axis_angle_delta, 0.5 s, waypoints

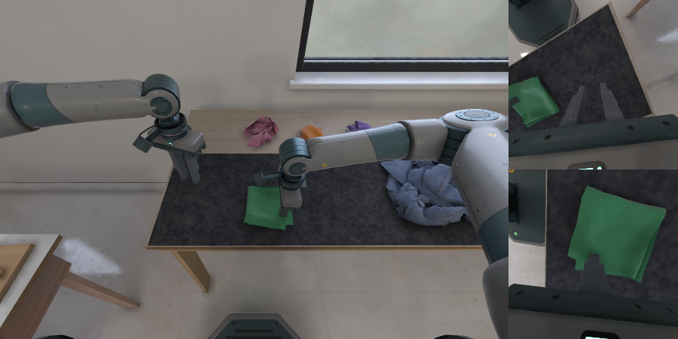R 478 -93 19, 0 0 -100, 100 2 0, 0. L 530 191 140, 0 0 -100, 34 94 0, 30. Base. Head 0 49. Camera 134 1 628, 66 0 -75, 0 -100 0

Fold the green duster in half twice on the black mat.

right position: 1.6 -1.6 -0.1; rotation: -0.01 0.03 1.00 8.1
left position: 0.0 0.0 0.0
